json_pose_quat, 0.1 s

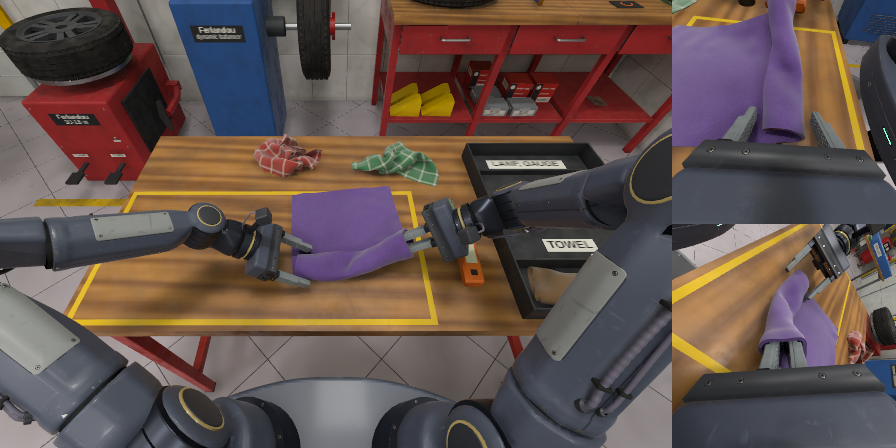R 415 -134 72, 3 81 -59, 59 46 66, 13. L 395 69 24, 0 -79 -61, -100 0 0, 78. Base. Head 0 52. Camera 48 0 616, 61 0 -79, 0 -100 0
{"right": {"position": [0.415, -0.134, 0.072], "rotation": [0.128, -0.281, -0.846, -0.436], "gripper": 0.013}, "left": {"position": [0.395, 0.069, 0.024], "rotation": [0.312, 0.636, -0.634, 0.311], "gripper": 0.078}, "base": [0.000, 0.000, 0.000], "head": [0.001, 0.909]}

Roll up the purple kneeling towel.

{"left": {"position": [0.393, 0.069, 0.025], "gripper": 0.059}}
